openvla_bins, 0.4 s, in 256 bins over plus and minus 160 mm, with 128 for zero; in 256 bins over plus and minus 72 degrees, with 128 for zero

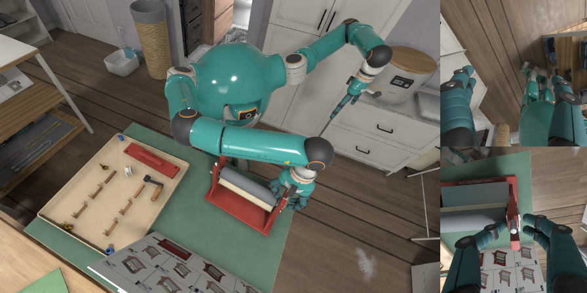R 195 158 632, -4 61 79, 84 45 -30, 29, tips 0 -23 145, 12 23 146, -12 23 146. L 525 -167 893, -5 58 81, -76 51 -41, 126, tips 0 75 145, 12 -74 147, -12 -74 147. Base. Camera 782, 5 -58 -81

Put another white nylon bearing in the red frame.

128 122 120 128 128 128 67 128 128 129 128 128 128 128 128 128 128 128 128 128 128 128 255 128 128 128 128 128 128 128 128 128 128 128 128
